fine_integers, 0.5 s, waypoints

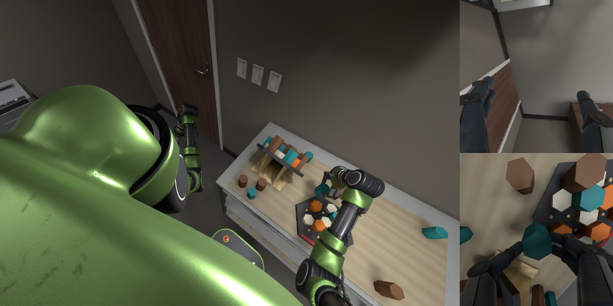R 571 -143 142, 0 -1 -100, -85 -53 1, 37, tips 0 -26 144, 12 28 146, -12 28 147. L 389 622 87, 15 19 -97, -98 18 -11, 126, tips 0 75 145, 12 -74 147, -12 -74 147. Base. Camera 89 45 849, 43 34 -84, 62 -78 0
57130,-14253,14192,27386,-15222,40,3750,0,-2643,14429,1152,2818,14638,-1151,2815,14670,38865,62164,8728,-18752,22213,704,12610,0,7518,14543,1152,-7409,14653,-1151,-7409,14653,0,0,0

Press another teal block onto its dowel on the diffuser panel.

47625,-18391,15184,26931,-15603,-162,2283,0,25,13411,1152,421,13840,-1152,416,13872,38900,62177,8724,-18740,22205,723,12610,0,7520,14542,1151,-7410,14652,-1152,-7410,14652,-6,-2,0
